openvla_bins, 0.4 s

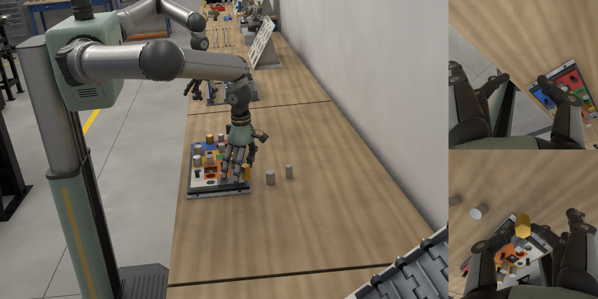R 65 52 1400, 10 90 43, -62 39 -68, 21, tips 0 -20 144, 23 78 145, 0 18 146, -23 78 145. L -77 -219 1916, 9 90 43, 75 22 -62, 48, tips 0 34 145, 23 -101 131, 0 -32 146, -23 -102 129. Base. Camera 772, -9 -90 -42

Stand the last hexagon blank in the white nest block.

101 121 147 124 94 113 12 128 128 128 128 128 128 128 128 128 128 128 128 128 128 128 128 128 128 97 128 128 128 128 128 128 128 128 128 128 128 128 128 128 128
